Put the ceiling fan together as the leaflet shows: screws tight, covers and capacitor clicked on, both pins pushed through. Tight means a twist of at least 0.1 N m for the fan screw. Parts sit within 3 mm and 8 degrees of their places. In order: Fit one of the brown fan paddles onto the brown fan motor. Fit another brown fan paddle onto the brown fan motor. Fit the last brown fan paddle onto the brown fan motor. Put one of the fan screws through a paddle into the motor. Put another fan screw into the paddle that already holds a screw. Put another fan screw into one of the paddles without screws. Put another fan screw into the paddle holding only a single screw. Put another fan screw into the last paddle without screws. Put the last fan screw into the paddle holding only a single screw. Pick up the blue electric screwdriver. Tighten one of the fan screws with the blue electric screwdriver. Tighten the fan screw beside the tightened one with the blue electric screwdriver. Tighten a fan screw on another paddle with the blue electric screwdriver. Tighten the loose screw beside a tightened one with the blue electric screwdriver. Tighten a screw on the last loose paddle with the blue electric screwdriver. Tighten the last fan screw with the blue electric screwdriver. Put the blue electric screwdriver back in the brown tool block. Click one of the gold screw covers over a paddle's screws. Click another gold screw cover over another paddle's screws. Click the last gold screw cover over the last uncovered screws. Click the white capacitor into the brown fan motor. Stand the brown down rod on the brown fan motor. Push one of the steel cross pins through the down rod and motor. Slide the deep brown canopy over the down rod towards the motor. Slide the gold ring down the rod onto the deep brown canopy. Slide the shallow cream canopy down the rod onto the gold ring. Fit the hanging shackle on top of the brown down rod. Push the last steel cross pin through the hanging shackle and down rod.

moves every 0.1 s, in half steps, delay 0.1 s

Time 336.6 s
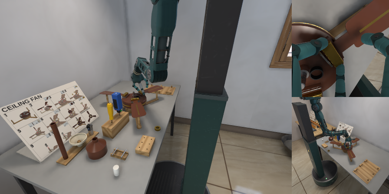C524 R493594499526594522592483464069t500467651i543525653m460523655e517541417

hold
hold
R503496498
R503492498
R502486499
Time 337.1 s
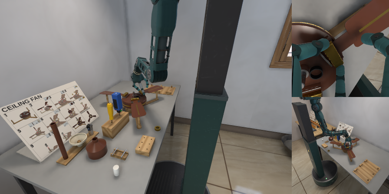C524 R493594498526594522592483464068t500471650i543525653m457525655e517541417

R503486500
hold
hold
hold
R496500501500494500500
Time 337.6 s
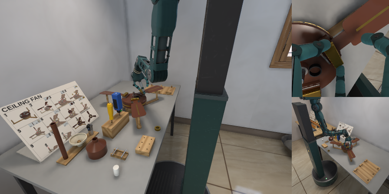C524 R494592498526594522592483464068t500472650i543525653m457525655e517541417

R492500503500488500500
R491500504500486500500
R492500506500486500500
R492502506498486501500
R494502505498488501500
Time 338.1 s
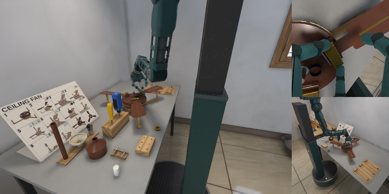C524 R492592500524594525595483475068t500472650i543525653m457525655e516541419

hold
hold
R499500498
hold
hold
hold
